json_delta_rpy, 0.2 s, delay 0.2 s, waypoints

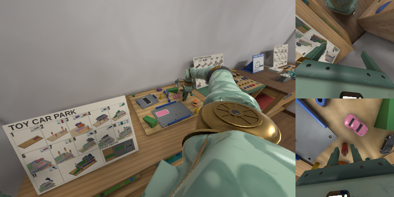R 278 -774 42, 0 0 -100, 52 -85 0, 36. L 387 138 263, -1 -1 -100, -1 100 -1, 110. Base. Head -54 39. Camera 142 -70 544, 46 -63 -62, -81 -59 0

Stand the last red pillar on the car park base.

{"right": {"position": {"x": 0.3, "y": 0.1, "z": 0.0}, "grip": 0.00}, "left": {"position": {"x": -0.2, "y": 0.6, "z": 0.3}, "rotation": {"roll": 0.3, "pitch": -0.3, "yaw": -0.5}}, "base": {"forward": -0.2, "left": -0.1, "turn_left": 0.0}}
